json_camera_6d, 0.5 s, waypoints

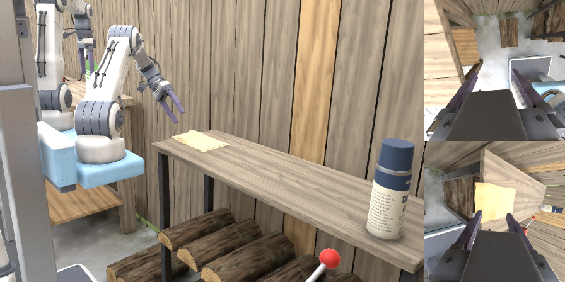R -128 -97 1439, 54 81 -22, 45 -50 -74, 56. L -527 -294 1607, -1 95 30, 64 24 -73, 80. Camera 421, 1 -95 -30
{"right": {"position": [-0.128, -0.097, 1.439], "rotation": [0.708, -0.302, 0.639, 0.451, -0.504, -0.737], "gripper": 0.056}, "left": {"position": [-0.527, -0.294, 1.607], "rotation": [0.768, -0.185, 0.613, 0.640, 0.239, -0.730], "gripper": 0.080}}

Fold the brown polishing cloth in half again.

{"right": {"position": [-0.164, -0.057, 1.464], "rotation": [0.642, -0.309, 0.702, 0.302, -0.739, -0.602], "gripper": 0.056}, "left": {"position": [-0.527, -0.294, 1.607], "rotation": [0.768, -0.185, 0.613, 0.640, 0.238, -0.730], "gripper": 0.080}}
